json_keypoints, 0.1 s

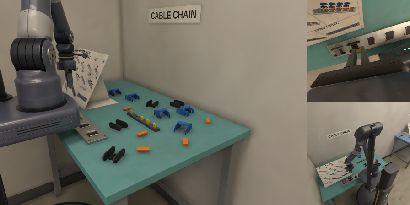R 233 247 133, 0 -1 -100, -1 -100 1, 15. Base. Camera -74 -835 414, 57 75 -33, 80 -60 1
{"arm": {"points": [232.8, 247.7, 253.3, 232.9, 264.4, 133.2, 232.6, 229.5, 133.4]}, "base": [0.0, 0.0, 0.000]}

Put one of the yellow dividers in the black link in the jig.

{"arm": {"points": [214.2, 269.0, 215.0, 213.9, 279.3, 95.0, 213.7, 259.3, 95.0]}}
